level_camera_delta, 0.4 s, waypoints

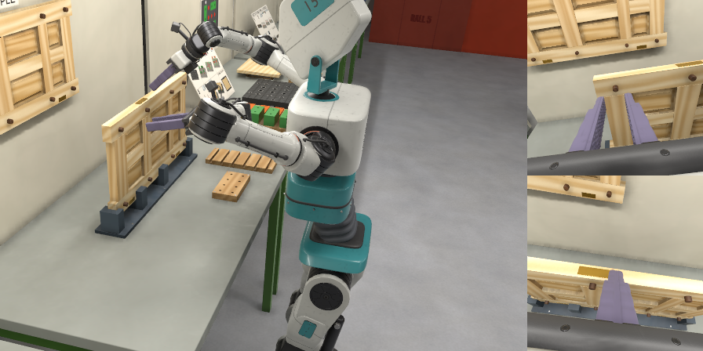R -316 546 1694, -69 71 17, 24 0 97, 0. L -276 582 1458, -94 26 23, 24 0 97, 32. Base. Camera 939, 3 45 89, 100 -6 0

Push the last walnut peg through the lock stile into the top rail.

R578478481500500500532 L500500500500500500500 B500500500
